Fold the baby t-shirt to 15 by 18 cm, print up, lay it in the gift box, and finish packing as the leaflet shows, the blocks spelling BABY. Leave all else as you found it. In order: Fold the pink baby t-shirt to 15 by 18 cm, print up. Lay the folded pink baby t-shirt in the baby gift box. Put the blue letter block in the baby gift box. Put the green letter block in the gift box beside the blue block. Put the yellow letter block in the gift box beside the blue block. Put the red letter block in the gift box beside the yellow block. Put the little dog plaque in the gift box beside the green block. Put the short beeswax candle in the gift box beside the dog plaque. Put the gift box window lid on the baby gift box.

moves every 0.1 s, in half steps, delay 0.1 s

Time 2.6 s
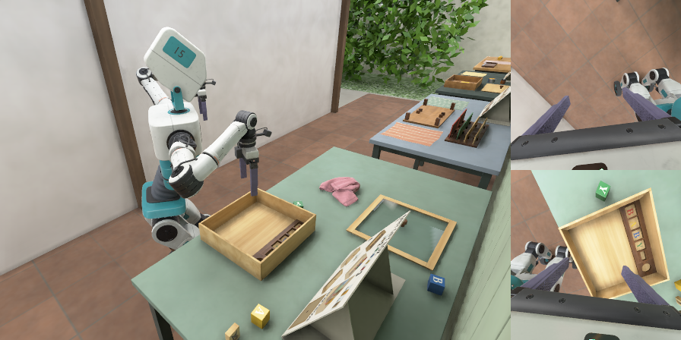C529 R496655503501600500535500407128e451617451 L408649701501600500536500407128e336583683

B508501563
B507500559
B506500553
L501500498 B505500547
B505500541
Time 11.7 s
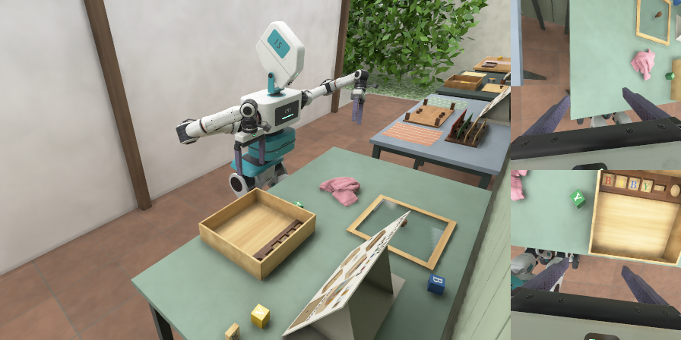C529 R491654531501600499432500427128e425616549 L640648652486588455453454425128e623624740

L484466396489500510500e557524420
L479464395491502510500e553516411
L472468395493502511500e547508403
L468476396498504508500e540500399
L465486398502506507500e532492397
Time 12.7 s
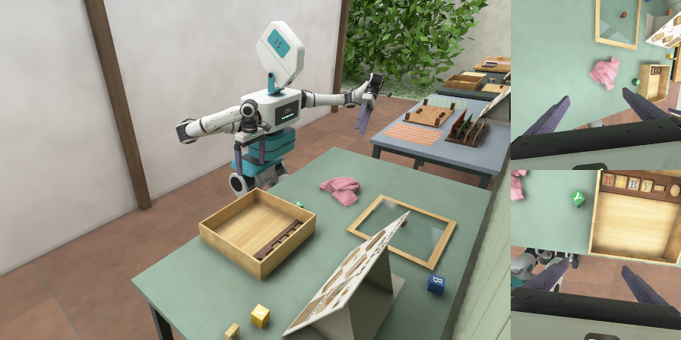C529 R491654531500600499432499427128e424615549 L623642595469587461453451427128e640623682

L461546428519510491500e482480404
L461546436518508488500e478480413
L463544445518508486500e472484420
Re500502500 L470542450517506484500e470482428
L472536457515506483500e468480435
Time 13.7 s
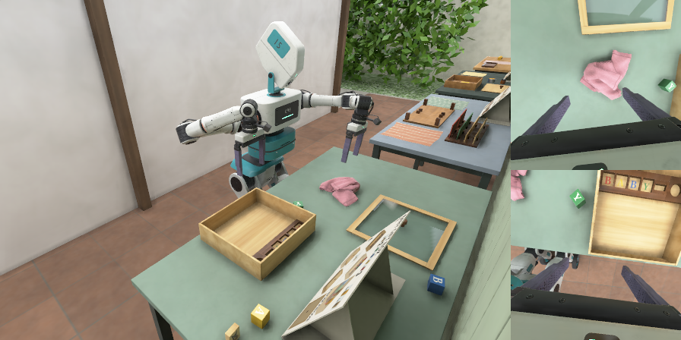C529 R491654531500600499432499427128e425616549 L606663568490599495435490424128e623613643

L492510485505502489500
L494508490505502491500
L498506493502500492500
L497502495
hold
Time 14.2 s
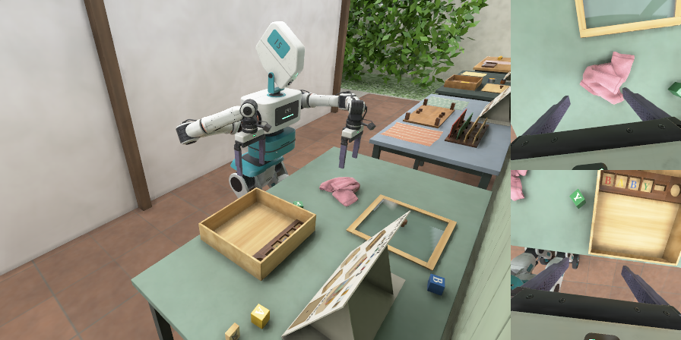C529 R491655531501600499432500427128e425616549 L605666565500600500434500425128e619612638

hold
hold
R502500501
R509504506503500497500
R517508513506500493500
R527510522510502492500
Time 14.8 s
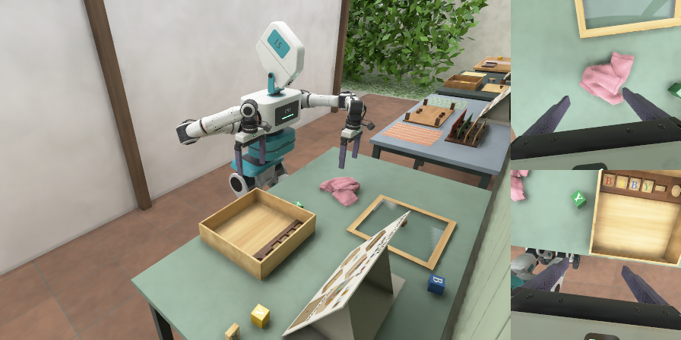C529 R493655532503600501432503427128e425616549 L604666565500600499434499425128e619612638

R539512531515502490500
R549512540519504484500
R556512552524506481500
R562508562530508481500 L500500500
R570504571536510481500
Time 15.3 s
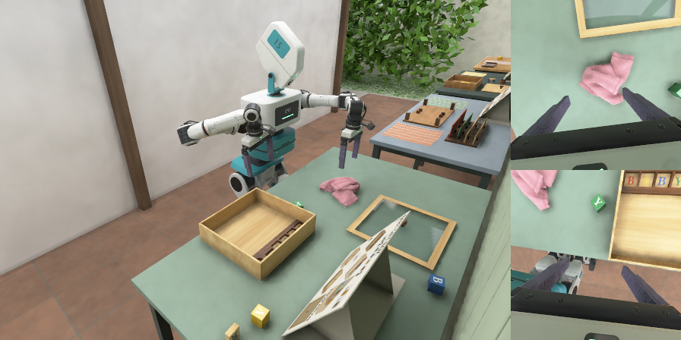C529 R506659543516597518431524432128e427618546 L604666565500600499434499425128e619612638

R574498578543514478500
R579486583547518478500
R582474586553524481500
R584462587560528483500
R586448579568534487500
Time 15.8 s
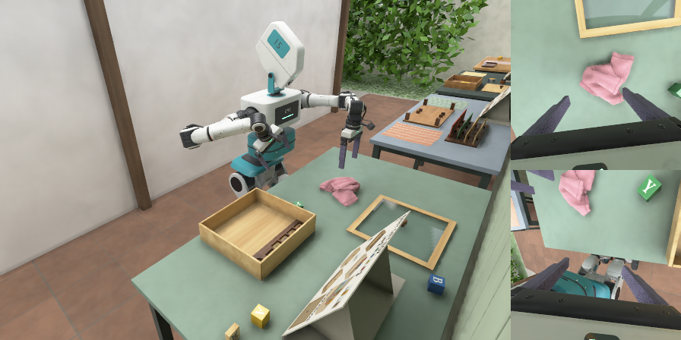C529 R527656567538576552429561464128e430620543 L605666565500600499434499425128e619612638

R588436565575538491500
R589426547580542497500
R589422522584546502500
R590422495589548507500
R592430465594552513500
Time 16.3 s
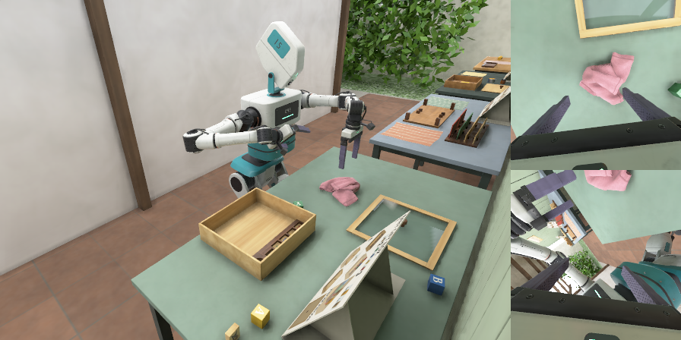C529 R555634581569521569433555550128e433624540 L604666565500600499434499425128e619612638

R592444434597554518500e512526493 Le502500501
R588466405598554522500
R579490383599554526500
R572516372600552529500
R562546368599552531500
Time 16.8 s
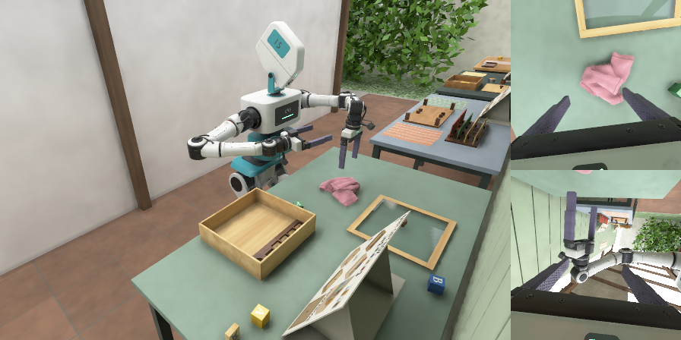C529 R576625559594492534465479591128e438633538 L605666565500600499434499425128e619612638

R550572368596550534500
R538594380596548536500
R527608398592546537500e534538488
R518616418587542538500e539536488
R508618440582538541500e541528486
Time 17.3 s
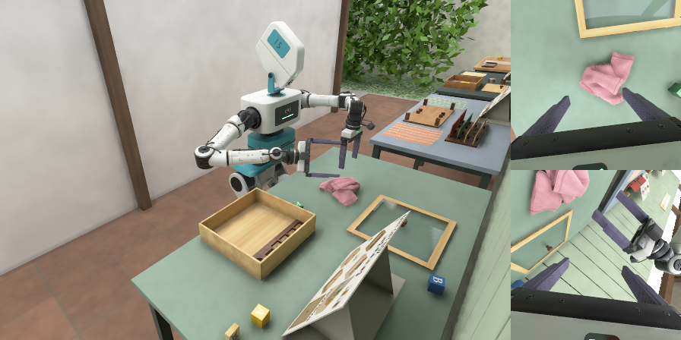C529 R588648527598515490518410539128e446642535 L605666565500600499434499425128e619612638

R502608463574534541500e545520485 L500500500
R496596484568528541500e548512484
R492580498561524541500e551502481
R491564512556522540500e553496481
R487546524547518540500e555490482
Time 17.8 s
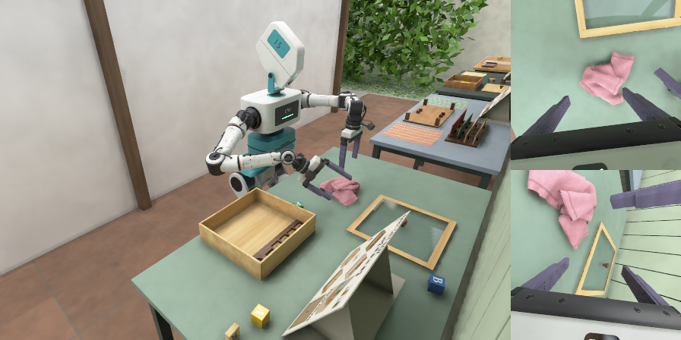C529 R588675520580560489554422467128e460644530 L605666565500600499434499425128e619612638

R481530532543512539500e552484483
R478516537538510537500e552480485
R477506539532508535500e545478487
R475498541528504534500e542474489
R473490538525502531500e538476491
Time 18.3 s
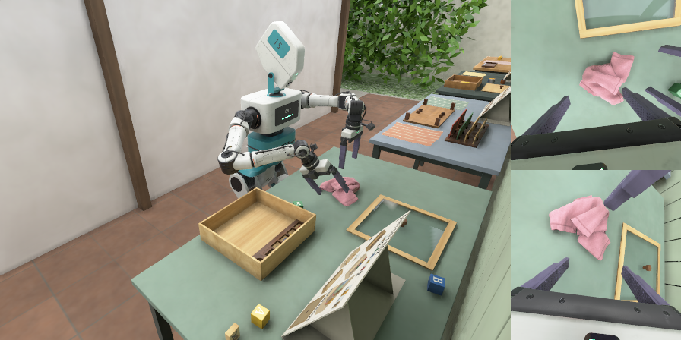C529 R583682529553584510569463438128e473639526 L605666565500600499434499425128e619612638

R474484534521502529500e535474493
R475482531518500526500e528480495
R476482527513500520500e526482497
R480484521510500517500e521484497
R483486516508500515500e515484498
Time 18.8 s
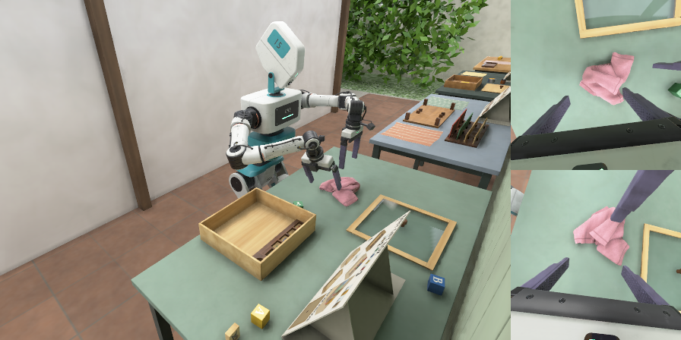C529 R576678538532591525574492433128e480633525 L605666565500600499434499425128e619612638

R489488511506498510500
R494494507505498505500
R497498503501500502500
hold
R500500500
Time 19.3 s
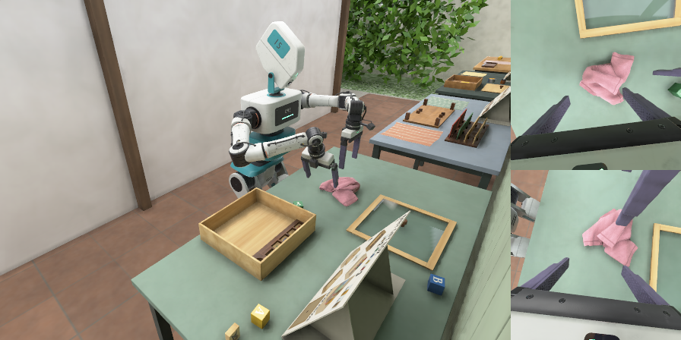C529 R573676541526592529575500433128e482631524 L605666565500600499434499425128e619612638

hold
R500500500500500500460 L500500500500500500460
R502502501499498496460 L498500506500500500460
R504504501494494490460 L495500511500500500460
R508506502490488485500 L491502518
R510508503487484480460 L486502527
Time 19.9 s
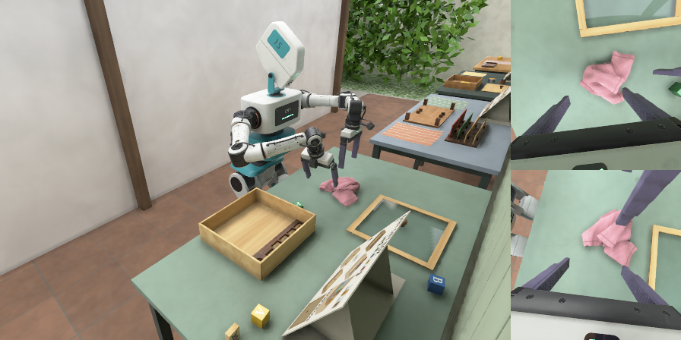C529 R574676541530592527577494436105e479632525 L604666567500600499434499425120e621613640

R512508503487482478460 L487502532502500501460e517496521
R511508505485482477460 L488504530502500501461
R512508503486482475460 L488504530
R511508505486482475460 L487502532
R511508507486482475465 L485500531
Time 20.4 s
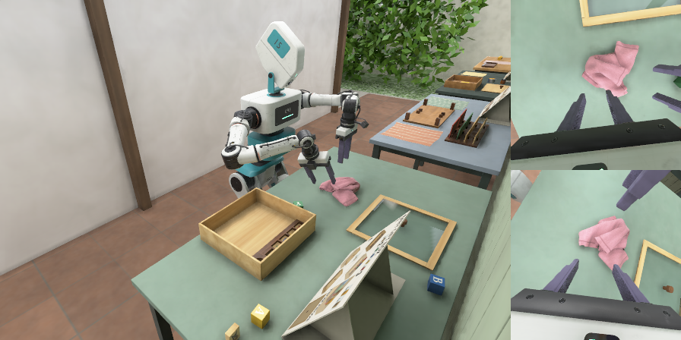C529 R577678542545587521582468453060e471635526 L600667575500600499434500425050e626613646

R512508507486482475500 L485502531
R512508507485482477500 L487502532
R514510508485482477500 L487502532
R512512507486482475500 L485500531
R512512507486482475500 L483500533
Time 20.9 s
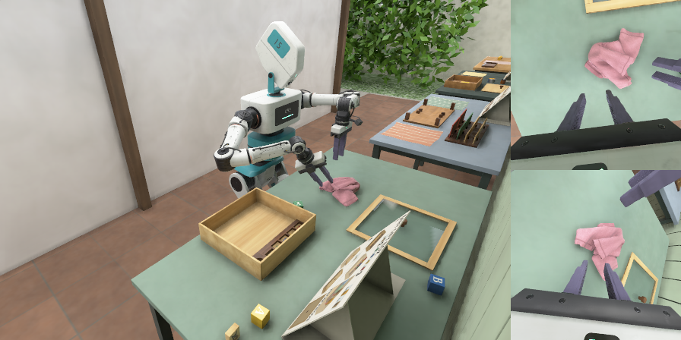C529 R581680545561578518579445474036e463639528 L596667584500600499434500425050e629614652

R511512507485484477500 L483502533
R512510507487482478500 L483504533
R511510505486482475500 L482504530
R512510503486482475500 L481504526502502501500e504494509
R511512505485482477500 L480504521
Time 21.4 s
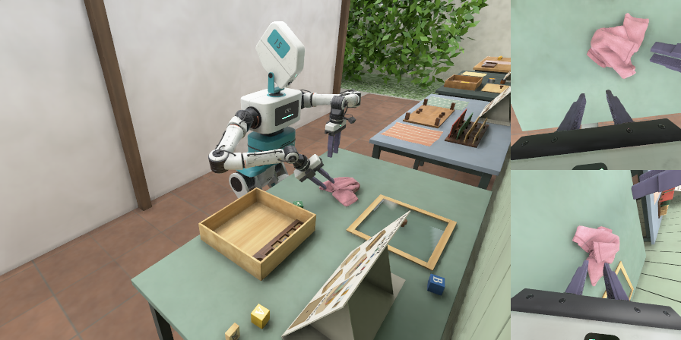C529 R584683547574565520566425496036e457642530 L591668593500600500434500425050e632614656

R512516503485482477500 L480502520
R512516503489484480500 L481502518500500500500
R510516501492490485500 L486504513
R508510502494494490500 L492502508
hold
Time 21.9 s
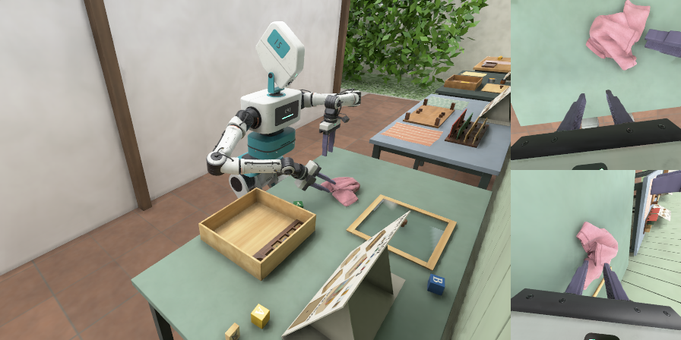C529 R587687548581553524552415513036e455645532 L587669597501600500434500425050e632614657

hold
hold
hold
R504504501e505496497
R510508503
R515510504
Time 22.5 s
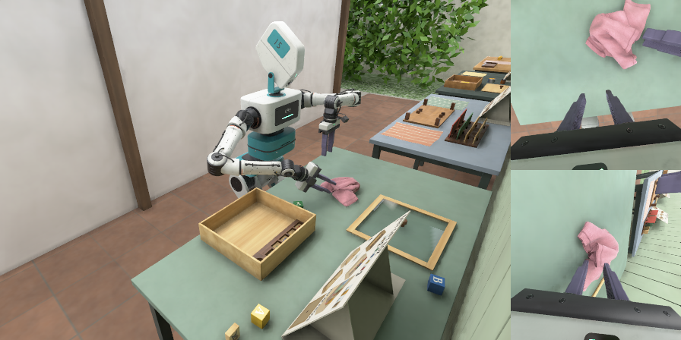C529 R588688548582553524551415514036e456645531 L587669598500600500434500425050e632614657

R519514505
R521510506
R523506508
R525504509
R525504509
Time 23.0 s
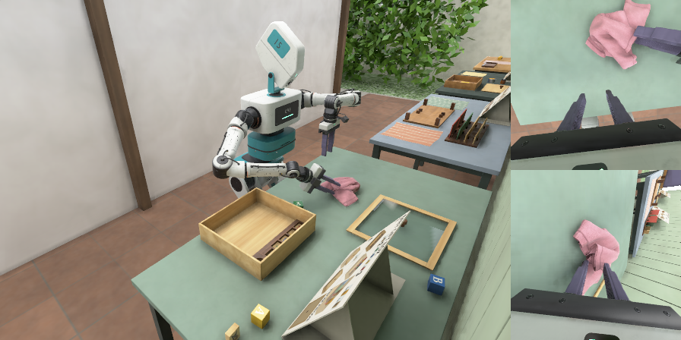C529 R594690550582553524551415514036e462649531 L587669598500600500434500425050e632614657

R519502505
R512500501
R506500500
hold
hold
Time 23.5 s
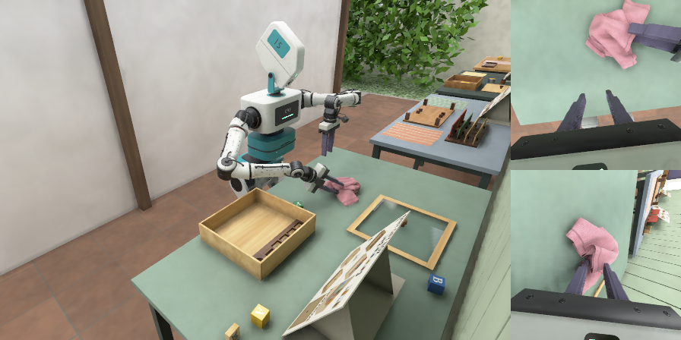C529 R597691551581553524551415514036e466650530 L587669598500600500434500425050e632614657

R500500500500500500464
hold
hold
hold
hold
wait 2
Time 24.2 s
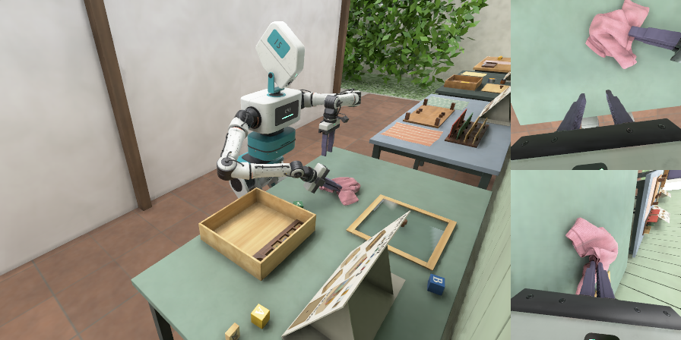C529 R597691551581553524551415514005e466650530 L587669598500600500434500425050e632614657

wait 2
R501488498499498502500
R503476495498498506500
R505464491497496510500
R505456489497492510500
R506454487497492512500
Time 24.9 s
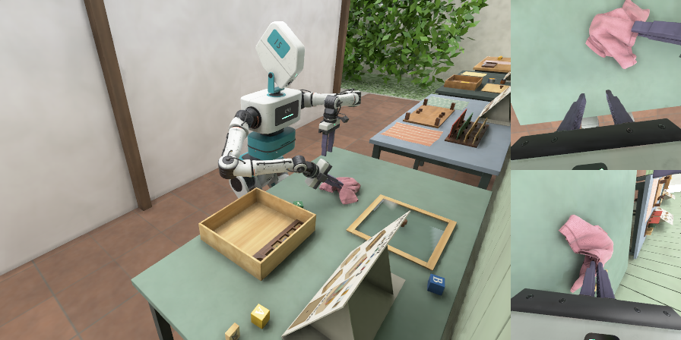C529 R598683549577558526555418517005e469647529 L587669598500600500434500425050e632614657

R506454487495494511500
R505462489495494509500
R503472490498496506500
R502486494499498502500
hold
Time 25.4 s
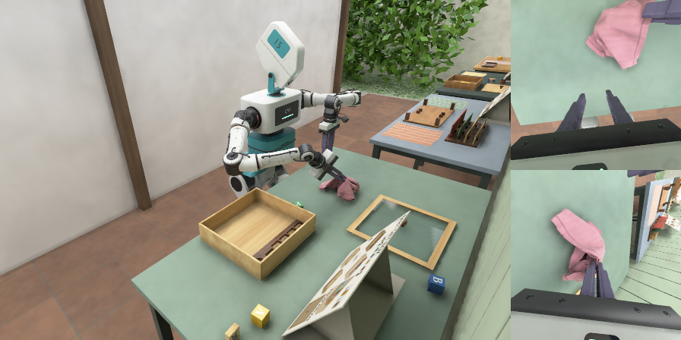C529 R599675546572564528560423522005e474643527 L587669598500600500434500425050e632614657

hold
hold
R500500500
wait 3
R505492497499496502500
R510482494498492506500
R515472490496490507500
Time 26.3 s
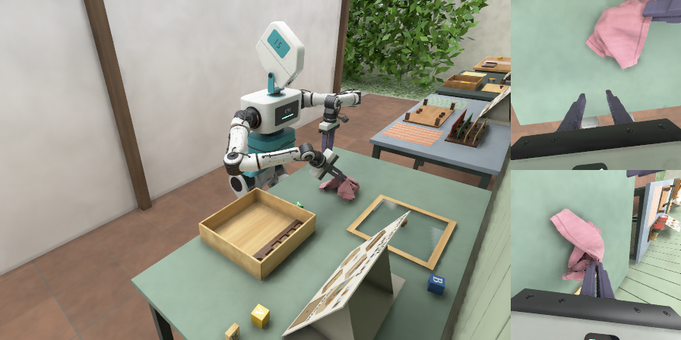C529 R600673546571565529560424523005e477642526 L587669598500600500434500425050e632614657

R520464487494486507500
R521460485494484507500e551472495
R521460485496484507500
R520462487495484509500 L500500500
R520460487494484509500
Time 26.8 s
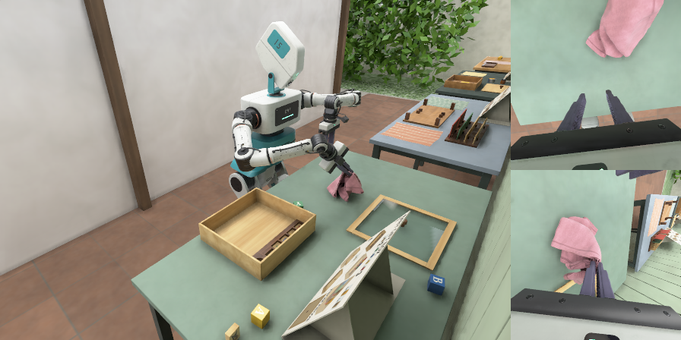C529 R605664542561571536561429535005e492635526 L587669598500600500434500425050e632614657

R519460484494484507500
R519462484496486507500
R516470488497488505500
R513480491495492505500
R507490496498496501500
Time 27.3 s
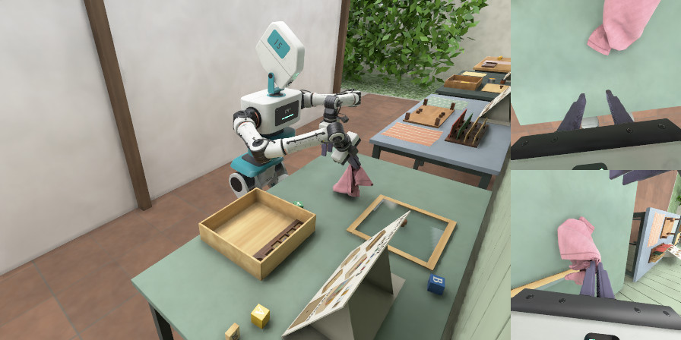C529 R609654539551576541560435546005e506627528 L587669598500600500434500425050e632614657

hold
hold
hold
hold
hold
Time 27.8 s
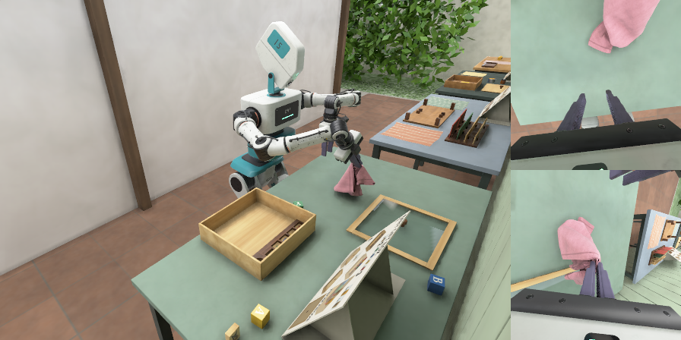C529 R610653539550576541560435547005e506627528 L587669598500600500434500425050e632614657

hold
hold
hold
hold
hold
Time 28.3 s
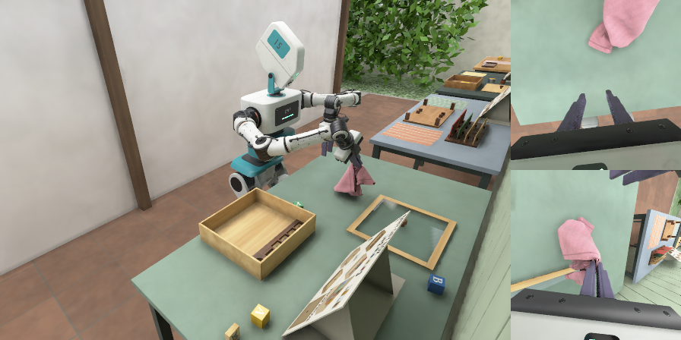C529 R610653539550576541560435547005e506627528 L587669598500600500434500425050e632614657

hold
hold
hold
hold
hold
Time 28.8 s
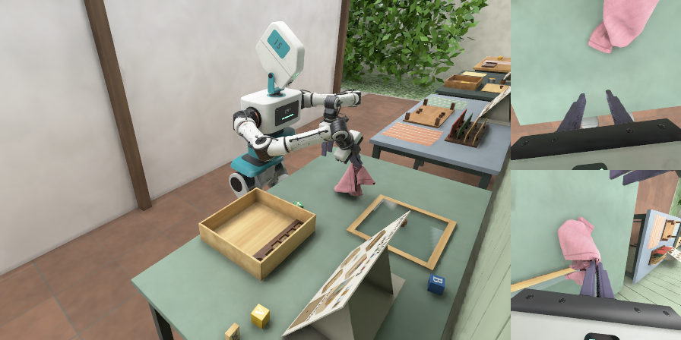C529 R610653539550576541560435547005e506627528 L587669598500600500434500425050e632614657

hold
hold
hold
hold
hold
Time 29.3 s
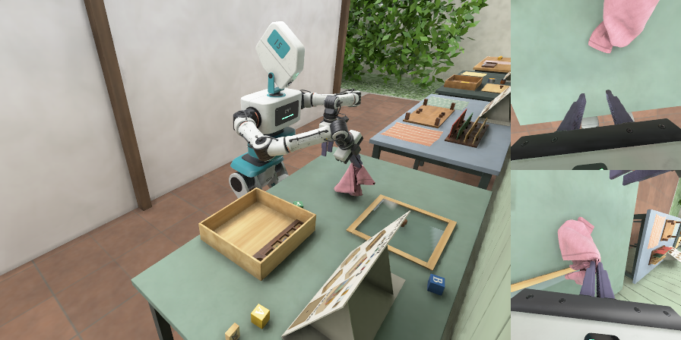C529 R610653539550576541560435547005e506627528 L587669598500600500434500425050e632614657

hold
L506504493500492500492
L512510487500484500500
L517516482500478500500
L520518479500472500500
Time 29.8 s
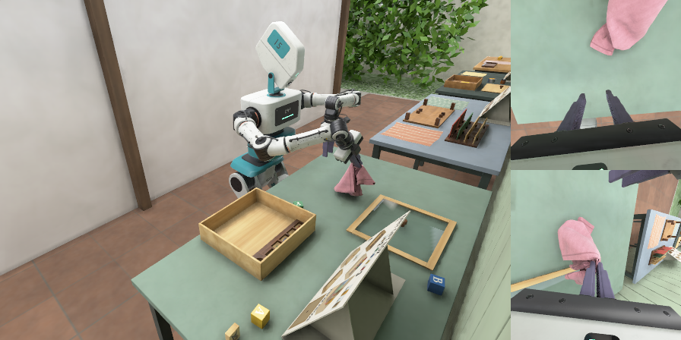C529 R610653539550576541560435547005e506627528 L588670595500600500440500420042e632615657

L521518475500468500500
L521518475500466500500
L521518475500468500500
L521518475498468499500
L521518475498468499500
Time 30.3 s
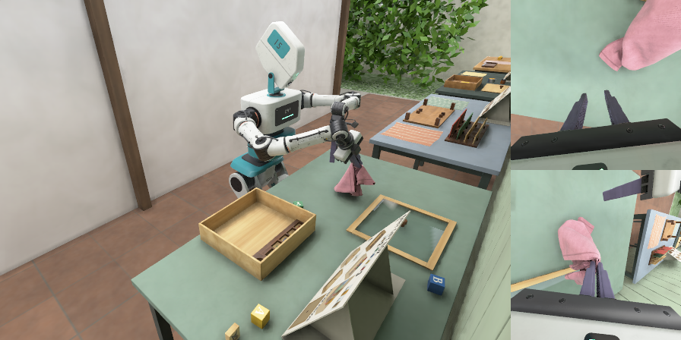C529 R610653539550576541560435547005e506627528 L595675588500600501467501406042e631617654

L521520475500468500500
L521522475501468498500
L521522477499468498500e496502493
L521520475498468499500
L522518473498468499500
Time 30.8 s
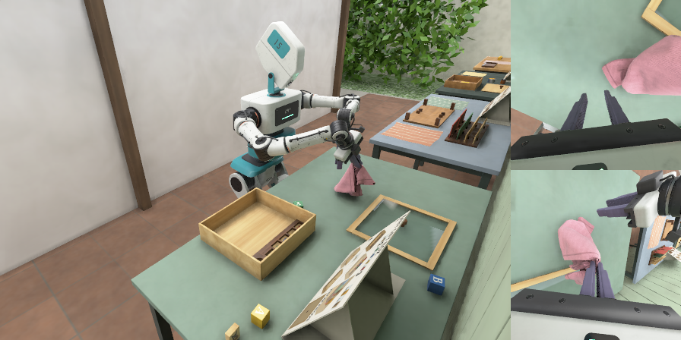C529 R610653539550576541560435547005e506627528 L601681580501600500498500400042e629619651

L522522471500468500500
L525526469498468499500
L520530470498468499500
L517534474500472500500
L513540475500484500500
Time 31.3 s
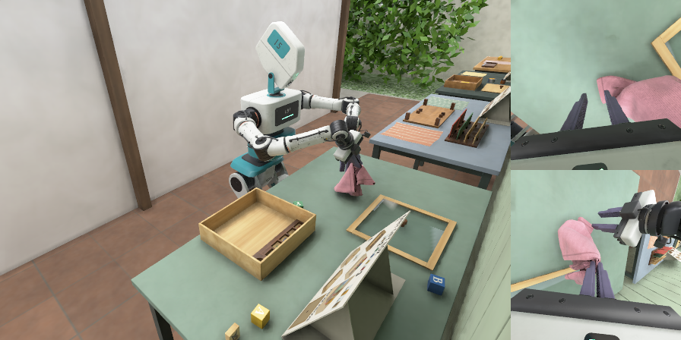C529 R610653539550576541560435547005e506627528 L607688572500600501529501404042e626623646

L509544475
L505542481
L504536485
L502520492
hold
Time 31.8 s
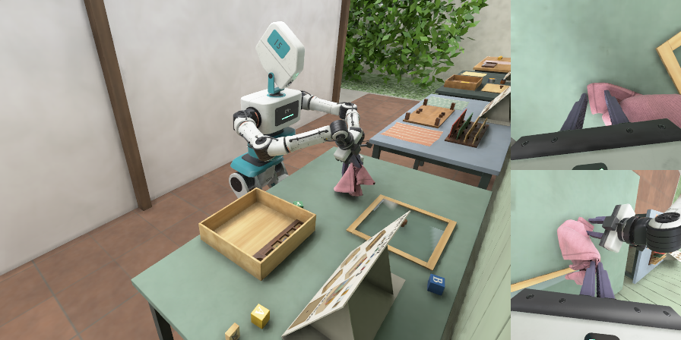C529 R610653539550576541560435547005e506627528 L609699567500600501533501406042e623628642

L500502500
hold
hold
hold
hold
L500504500
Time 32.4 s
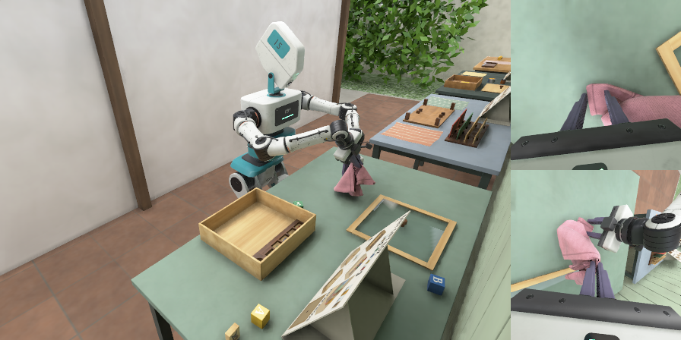C529 R610653539550576541560435547005e506627528 L609699567500600500533500406042e623628642

hold
L500506500
L500506500500500500500
hold
L500506500500500500490
L500506500500500500490
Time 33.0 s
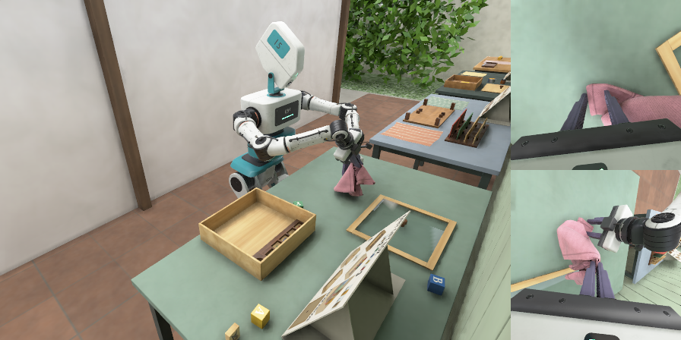C529 R610653539550576541560435547005e506627528 L609699566500600499533499406042e623629642

L499506502502500501490
hold
L499508504502500501490
L499508504502500501490
L499506504502500501490
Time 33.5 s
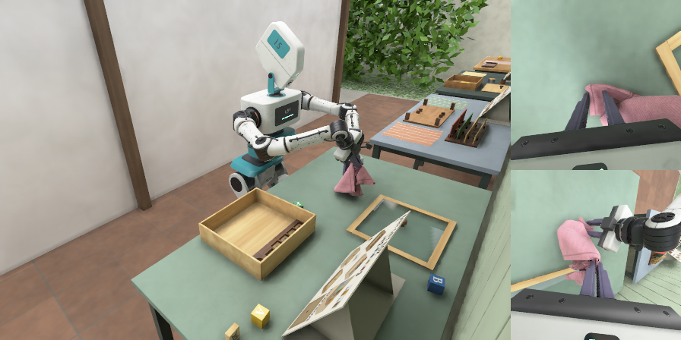C529 R610653539550576541560435547005e506627528 L609699566501600499533499406032e623629642

hold
L499508504504500501504
hold
hold
hold
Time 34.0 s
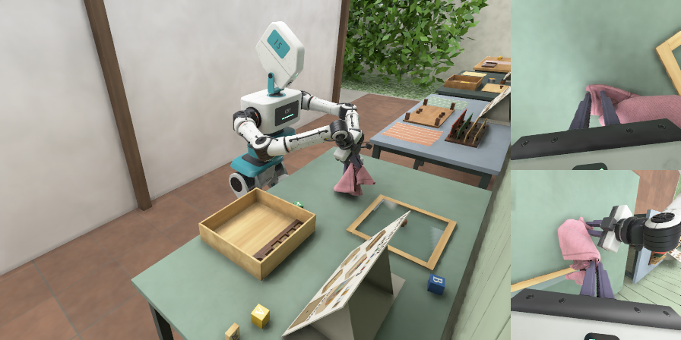C529 R610653539550576541560435547005e506627528 L609699566500600499533499406026e623629642

L499506502502500501490
L499506502502500501490
L499506502502500501490
hold
hold
L499508502
